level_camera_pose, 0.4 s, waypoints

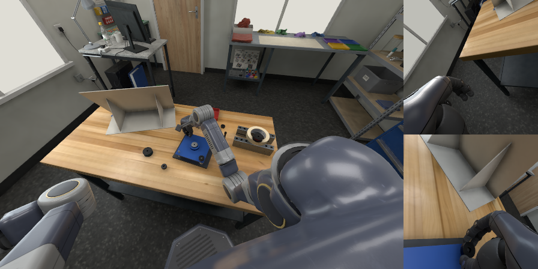R -74 571 493, 0 100 0, -60 0 80, 20, tips 15 28 124, 24 62 125, 6 64 126, -10 42 56, -22 42 51. L -595 494 16, 0 100 0, 50 0 -86, 73, tips 15 -3 125, 24 -91 126, 6 -91 126, -10 -40 66, -21 -39 60. Base. Head -30 50. Camera 1437, 0 76 65, 100 0 0
R482643373500600500440500580020t500500500i500500500m500500500r500500500l500500500 L351623254500600500550500414073t500500500i500500500m500500500r500500500l500500500 B500500500 E500500

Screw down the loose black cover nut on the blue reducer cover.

R482643373500600500525500597006t501513496i498491497m499489495r500501499l501499501 L351623254500600500549500413073t500501500 E501499
